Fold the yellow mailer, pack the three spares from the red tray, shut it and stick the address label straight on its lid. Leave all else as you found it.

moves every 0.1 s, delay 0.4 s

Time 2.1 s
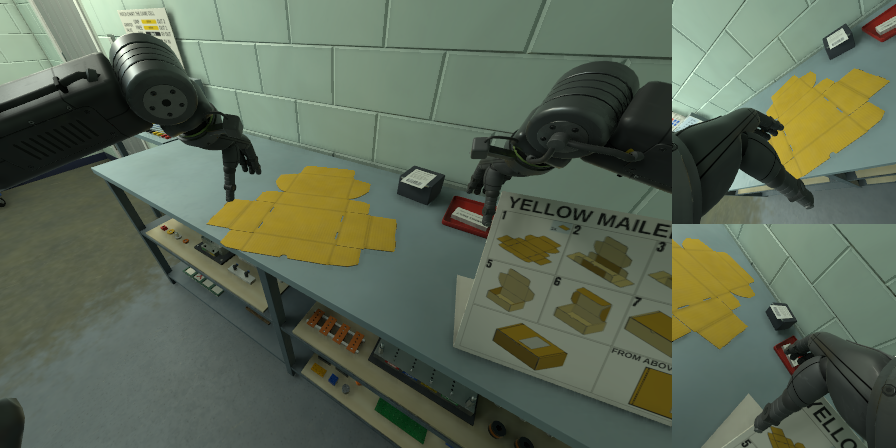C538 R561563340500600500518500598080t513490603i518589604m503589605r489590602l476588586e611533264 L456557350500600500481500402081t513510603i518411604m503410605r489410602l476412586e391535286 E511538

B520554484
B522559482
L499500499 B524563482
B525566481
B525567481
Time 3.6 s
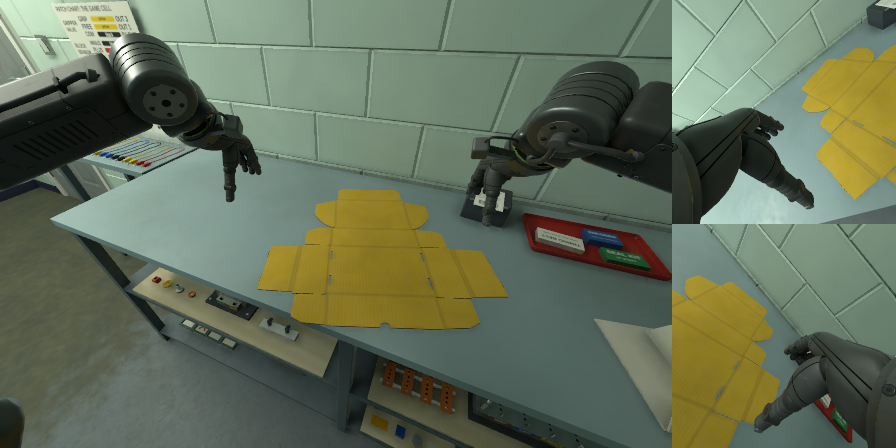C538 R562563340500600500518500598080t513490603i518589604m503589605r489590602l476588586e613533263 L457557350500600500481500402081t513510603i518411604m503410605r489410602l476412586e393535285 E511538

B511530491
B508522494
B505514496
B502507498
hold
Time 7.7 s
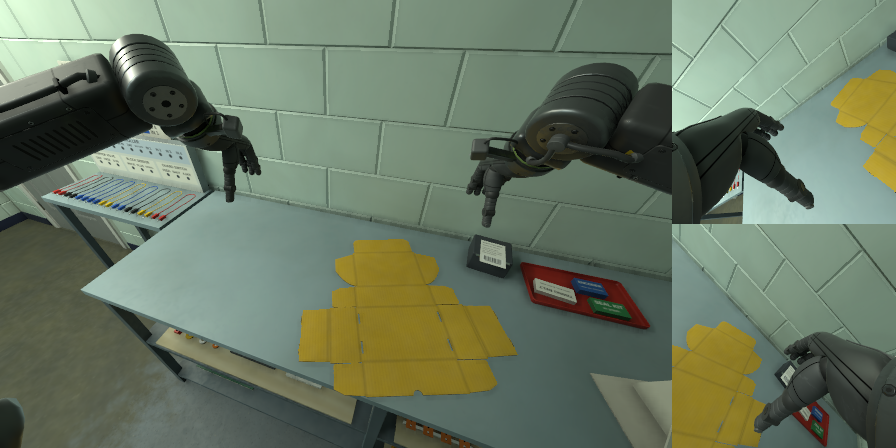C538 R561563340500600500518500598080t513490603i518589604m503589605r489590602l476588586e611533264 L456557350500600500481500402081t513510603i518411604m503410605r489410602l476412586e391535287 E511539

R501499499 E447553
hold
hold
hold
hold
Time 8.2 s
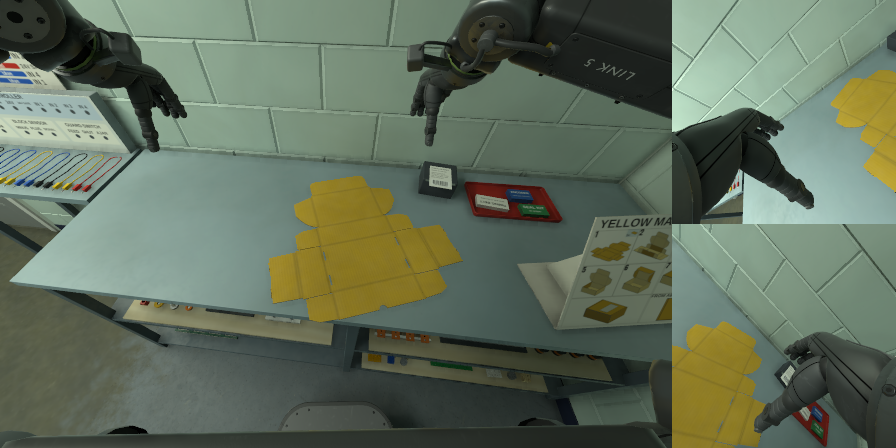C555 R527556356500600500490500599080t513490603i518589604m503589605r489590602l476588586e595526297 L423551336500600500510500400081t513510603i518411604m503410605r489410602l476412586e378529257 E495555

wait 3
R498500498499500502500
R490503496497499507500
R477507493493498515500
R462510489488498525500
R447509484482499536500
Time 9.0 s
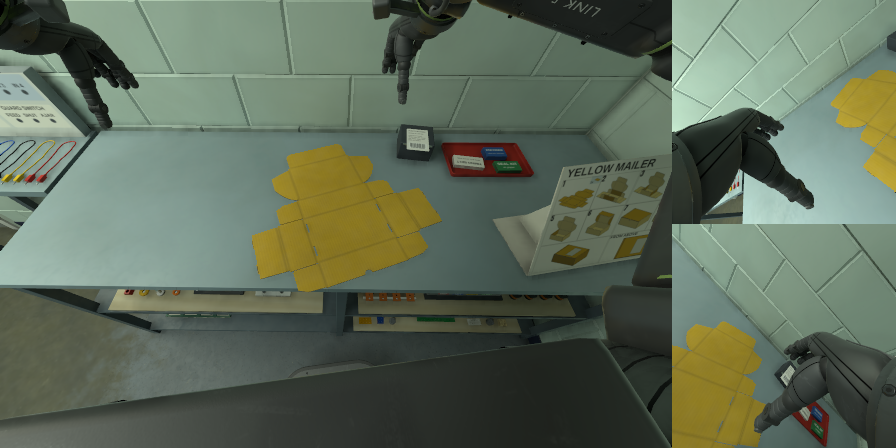C556 R524556357500600500487500599080t513490603i518589604m503589605r489590602l476588586e594526300 L421551335500600500512500401081t513510603i518411604m503410605r489410602l476412586e377528254 E493556

R436504479474501547500
R430492477466504557500
R432476480457509566500
R443458491448515574500
R464444511438520580500
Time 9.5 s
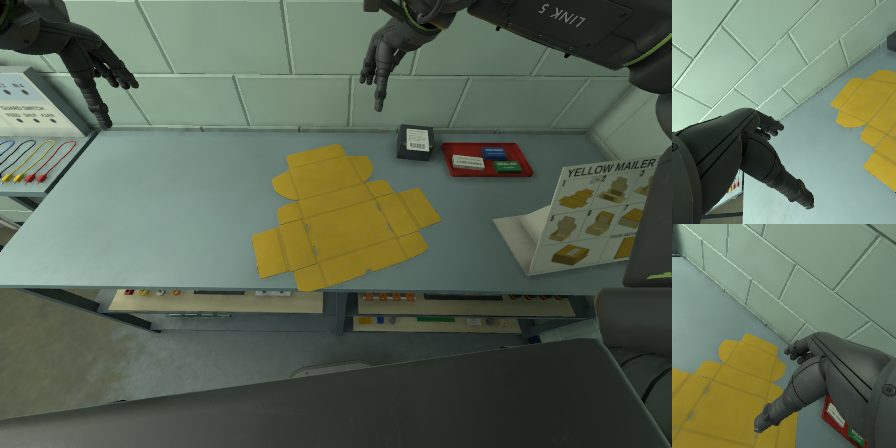C556 R505559352462590480483515597080t513490603i518589604m503590605r489590602l476588586e592533304 L421551335500600500512500401081t513510603i518411604m503410605r489410602l476412586e377528254 E493556

R495441539428525584500
R532453570419530586500
R571485596411534588500
R605533610407537589500
R630590606405541588500
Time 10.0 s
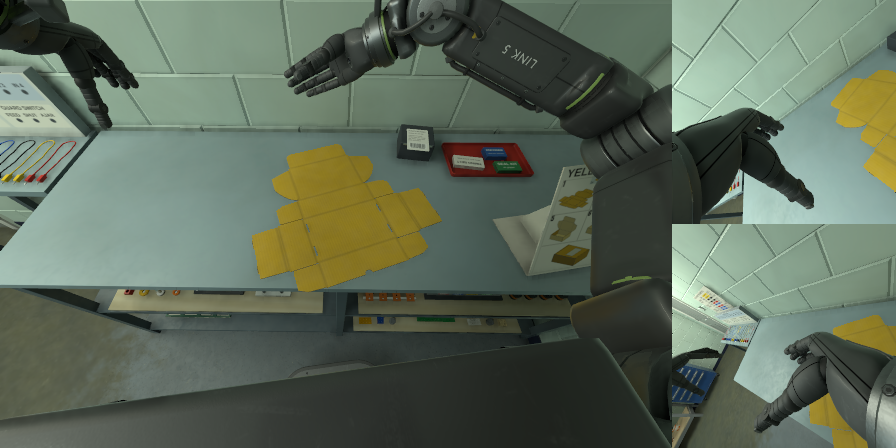C556 R481542348408498460465553577080t513490603i518589604m503590605r489590602l476588586e590556307 L421551335500600500512500401081t513510603i518411604m503410605r489410602l476412586e377528254 E493556

R642646583405545586500e498571461
R640687543406548584500e499564455
R615688503413545581500e500548460
R577649479426539577500e504523475
R542598472441534571500e507502492
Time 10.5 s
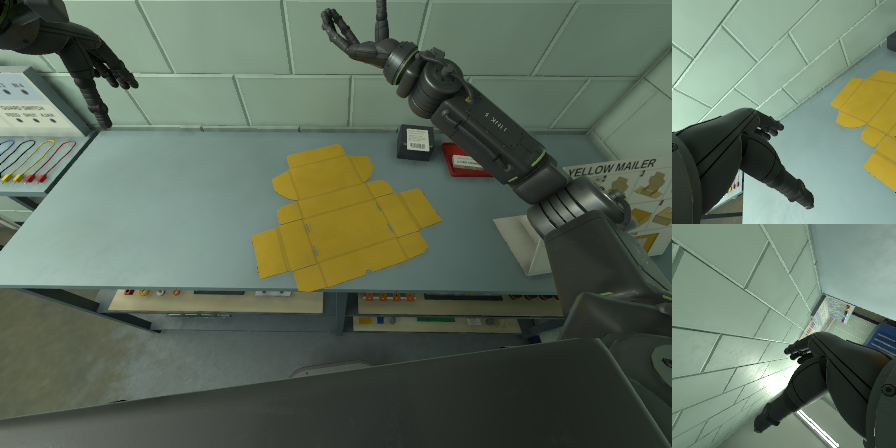C556 R520547394488430571416545530080t513490603i518589604m503590605r489590602l476588586e590585297 L421551334500600500512500401081t513510603i518411604m503410605r489410602l476412586e377528254 E493556

R520560473452532564500e508491502
R508538474460529557500e508488505
R502525475465527548500e507489505
R499516477470523540500e506490504
R498509480476519531500e504492504
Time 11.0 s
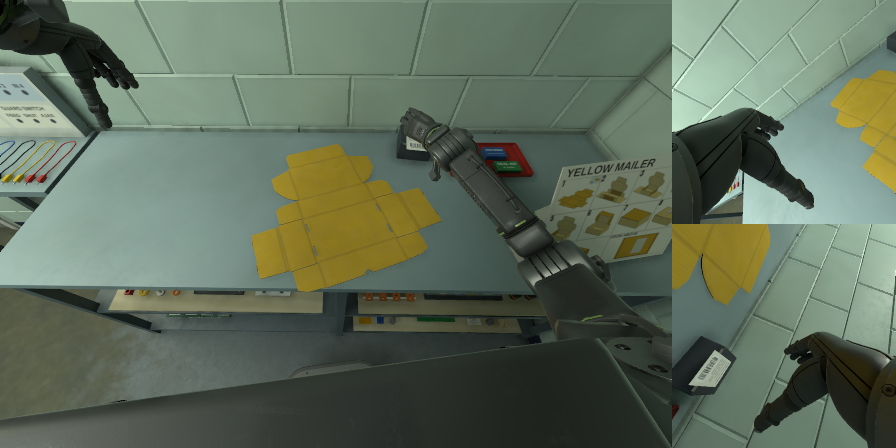C556 R560614395544561566422490562080t513490603i518589604m503590605r489590602l476588586e592596287 L421550335500600500512500401081t513510603i518411604m503410605r489410602l476412586e377528255 E493556

R498504485482514522500e503493503
R498502490488509514500e501496503
hold
hold
hold
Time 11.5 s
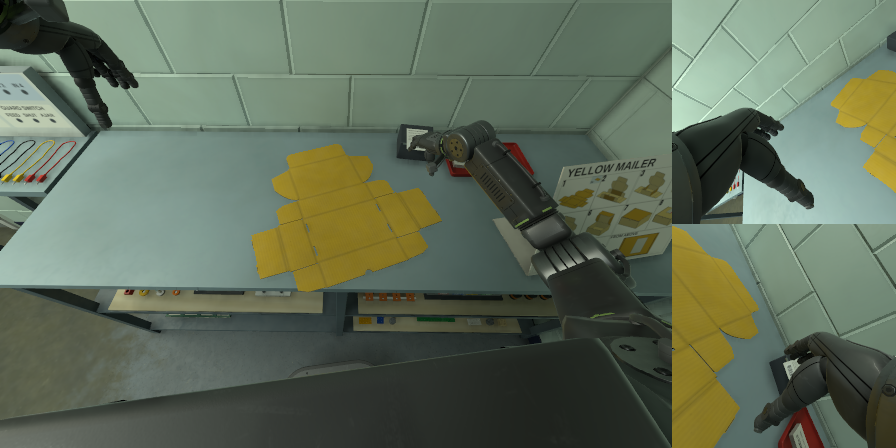C556 R560626384506599516459487590080t513490603i518589604m503590605r489590602l476588586e595592287 L421550335500600500512500401081t513510603i518411604m503410605r489410602l476412586e377528254 E493556

R500499498500500500500
hold
L503504499t500497501i500503501m500504500r500504500l500503501
L507515502501502500500t500492502i500504501m500502500e501497501
L513529505501504500500t500499500i500501500r500501500l500499500e502497503
L518543508502505500500t500496500i500504500m500505500r500504500l500502501e502502507
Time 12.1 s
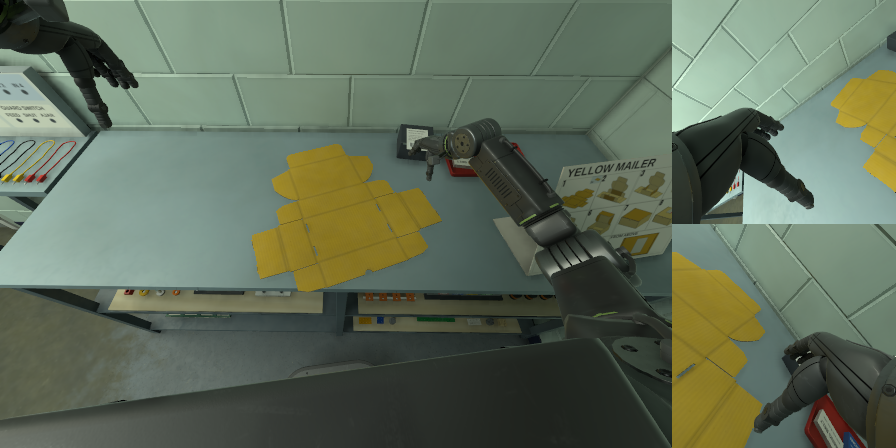C556 R559626382497600508465491593080t513490603i518589604m503590605r489590602l476588586e595591287 L421550335500600500512500401081t513510603i518411604m503410605r489410602l476412586e377528254 E493556

L523552509502506500500t500493500i500509500m500510500r500509500l500507504e503509513
L524557511502506500500t500489500i500512500m500512500r500512500e503514517
L525559511502507499500t500488500i500512500m500512500r500512500e506515521
L525559511502507499500t500491500i500502500r500507500l501507502
L526559510503507499500t500488500i500507500r500508500l501511502
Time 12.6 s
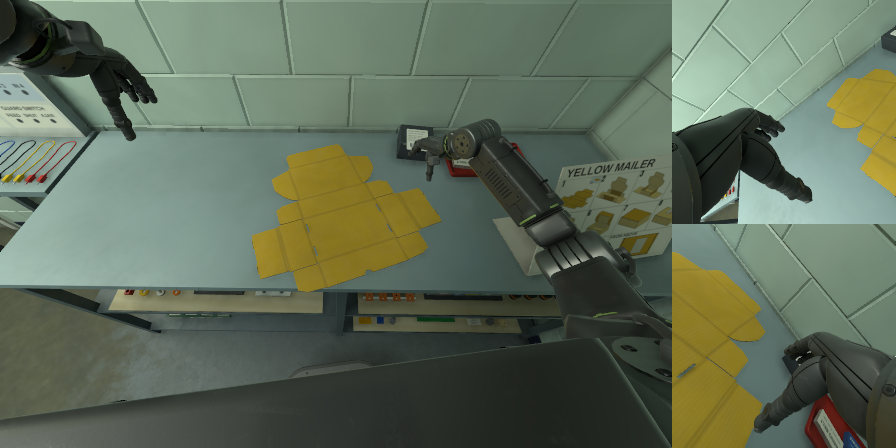C556 R559626382497600508465491593080t513490603i518589604m503590605r489590602l476588586e595591288 L425561337500600501508501400076t513505604i518416605m503416605r490415602l476415587e378529257 E493556

R500499499 L526559510503507500500t500498500i500501500m500501500r500501500l500508501
L525560511503507500500t500496500i500507500m500506500r500505500l500504500
L525559511503507500500t500492500i500510500m500511500r500509500l500507500e514525528
L524560512503507499500t500490500i500512500m500512500r500512500l500511500e517525528
L523560512503506499500t500489500i500512500m500512500r500512500l500511500
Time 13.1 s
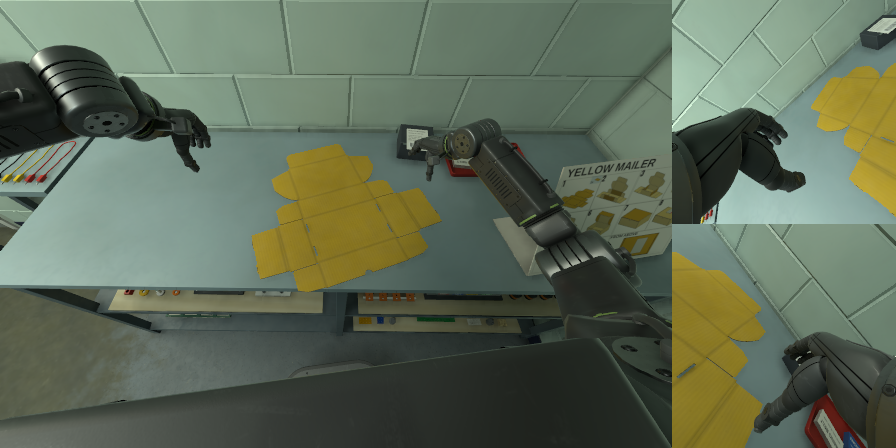C556 R559626382497600508465491593080t513490603i518589604m503590605r489590602l476588586e595591287 L436587342500600504498504400046t513488605i518430605m503429605r490431602l477429592e381536266 E493556

L520560514502506499500t500496500i500505500m500505500r500505500l500504500
L515560516502505500500t500496500i500505500m500505500r500506500l500505500
L509558517502504500500t500496500i500505500m500505500r500506500l500506500
L503550517t500496500i500505500m500505500e518529516
L499538514t500495500i500506500m500506500r500506500l500506500
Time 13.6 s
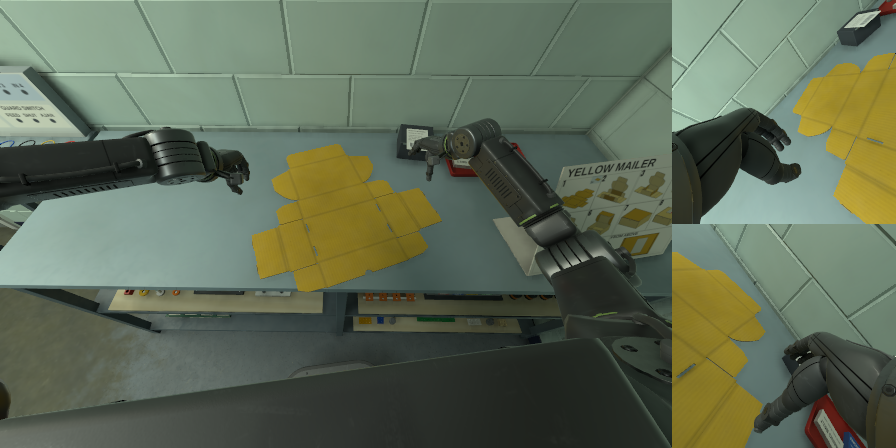C556 R559625382497600508465491593080t513490603i518589604m503590605r489590602l476588586e595591287 L447615349501600507487507401020t513477605i518445605m503445605r490445602l477442592e388546278 E493556

L498521508t500495500i500506500m500506500r500506500l500506500
Lt500494500i500506500m500506500r500506500l500506500
Lt500494500i500506500m500506500r500505500l500505500
Lt500494500
Lt500493497i500505498m500503498
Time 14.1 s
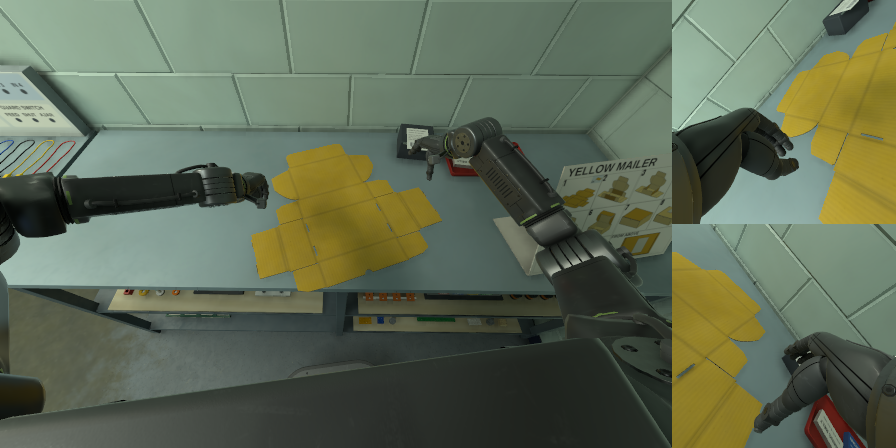C556 R559626382497600508465491593080t513490603i518589604m503590605r489590602l476588586e595591287 L450634355501600508483508402008t513472605i518451606m503451606r489452603l477450592e394558284 E493556

R500499499 L500500500t501482493i499510496m500505497
Lt503473486i498516493m501507496
Rt500501500i500499500m500498500r500498500l500499501 Lt506465478i497521489m501510495
R499504500t500503501m500499500r500496500l500497502 L499503499t506468479
R497510503t500516503i500491502m500494500r500493500l500495503 L498507498t505473483i497518490m500509495
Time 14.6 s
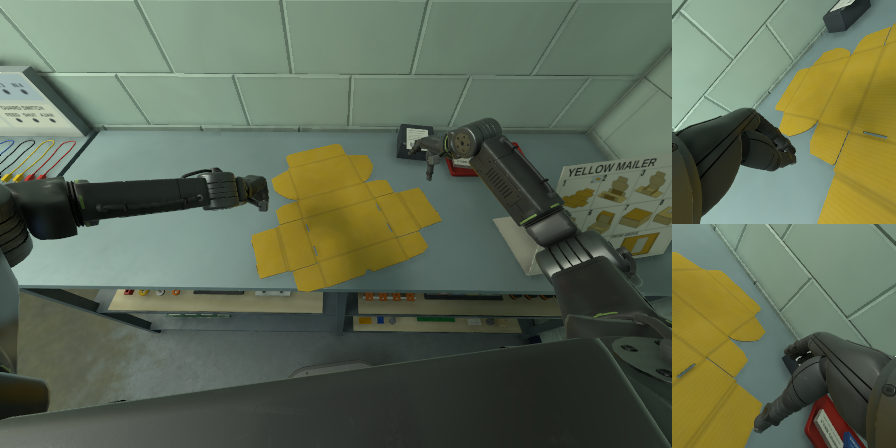C556 R559626382497600508465491593080t513490603i518589604m503590605r489590602l476588586e595591287 L449635356501600509483509402000t513465604i518457605m503459605r489458603l476456592e394559284 E493556

R495518506t500507501i500494501m500496500r500497500l500499501 L497513499i497517491
R493523508t500506500i500492500m500492500r500494500l500496502 L497518499t506473482i497517491
R492527509t500506499i500490500m500489500r500490500l501492503 L496521499t506471480i497518490
R492528509t500509499i500489500m500488500r500488500l501489504 L496522499
R492528509t500510500i500488500m500488500r500488500l500488502 L496522499
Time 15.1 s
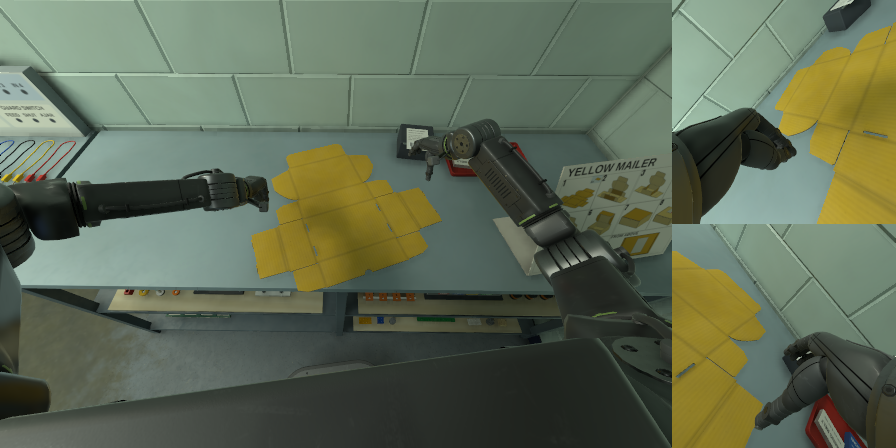C556 R558628383497600508465492593074t513498605i518584606m503586605r490584602l476584588e593592288 L449637356501600509483509402000t512458602i518460605m505459605r489458603l476456592e395560284 E493556

R492528509t500511500i500489500m500488500r500488500l499489500 L496522498
R492528509t500511500i500489500m500488500r500488500 L496522498
R492528509t500510500i500489500m500488500r500488500l500492499 L496522498
R492528509500500500500t500510500i500487500m500488500r500488500l500489500 L496522499e507512501
R493528509t500503500i500494500m500495500r500495500l500495500 L497521499e508512502
